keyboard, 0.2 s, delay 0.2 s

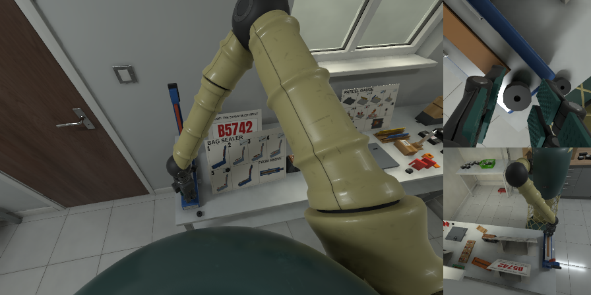R -155 741 356, 0 100 0, 65 0 -76, 36. Base. Head -8 49. Camera 848, 0 76 66, 100 0 0

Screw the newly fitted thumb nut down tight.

> q22
